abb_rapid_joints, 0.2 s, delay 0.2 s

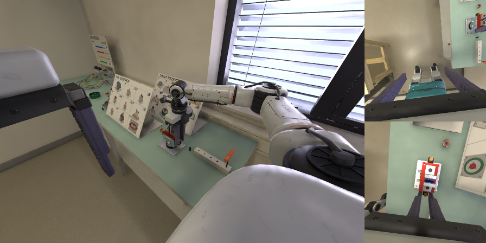R joints 77 70 -81 90 -95 87 21, 461 -444 82, 0 0 -100, -1 -100 0, 22. L joints 124 9 -80 96 -54 100 -87, 304 -25 363, 0 0 -100, 0 -100 0, 128. Torso joints 408. Base. Head -50 35. Camera 127 -67 544, 53 -63 -57, -77 -64 0
T_ROB_R: MoveAbsJ [76.8,70.2,-80.5,90.2,-94.6,86.9,20.5], vmax, fine, tool0;
T_ROB_R: g_MoveTo 21.9;
T_ROB_L: MoveAbsJ [124.0,8.9,-79.9,95.8,-54.4,99.9,-86.7], vmax, fine, tool0;
T_ROB_L: g_MoveTo 128.0;
Set_torso [408.0];
Set_base [0.0,0.0,0.0];
Set_head [-49.9,35.0];

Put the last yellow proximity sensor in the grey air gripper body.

T_ROB_R: MoveAbsJ [79.6,70.5,-78.7,90.6,-93.6,91.3,20.6], vmax, fine, tool0;
T_ROB_R: g_MoveTo 61.9;
